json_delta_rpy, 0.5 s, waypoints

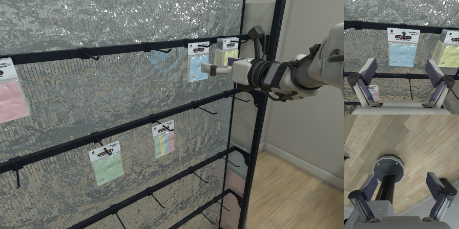R 564 -248 1172, 0 0 -100, 0 -100 0, 96. L 799 353 1238, 70 71 -1, 71 -70 0, 96. Camera 168 375 1383, 88 15 -44, 16 -99 -2

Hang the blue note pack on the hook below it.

{"right": {"position": {"x": -0.1, "y": 0.1, "z": 0.1}}, "left": {"position": {"x": 9.7, "y": 0.5, "z": 4.1}, "rotation": {"roll": 0.2, "pitch": -0.3, "yaw": -0.3}}}
